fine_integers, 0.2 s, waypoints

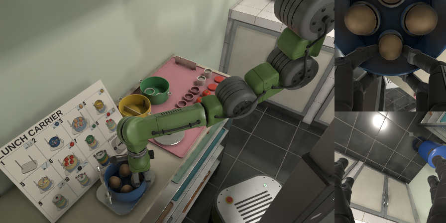R 408 -397 201, 0 0 -100, 42 91 0, 126, tips 18 -74 147, 18 74 147, -18 74 147, -18 -74 147. L 127 621 58, 1 -3 -100, 98 -21 1, 31, tips 18 23 147, 18 -24 147, -18 -10 144, -18 11 144. Base. Camera -333 711 859, 64 -26 -72, -37 -93 0
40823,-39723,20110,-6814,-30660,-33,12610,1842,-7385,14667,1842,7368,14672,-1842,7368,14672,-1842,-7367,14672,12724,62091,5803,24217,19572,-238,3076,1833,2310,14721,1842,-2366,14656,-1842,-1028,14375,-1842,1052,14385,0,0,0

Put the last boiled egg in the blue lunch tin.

40835,-39720,20108,-6815,-30665,-41,12610,1842,-7381,14669,1842,7362,14675,-1842,7362,14675,-1842,-7362,14675,12707,62083,5814,24220,19573,-238,3144,1833,2391,14714,1842,-2466,14656,-1842,-1128,14375,-1842,1152,14385,3,-1,-1
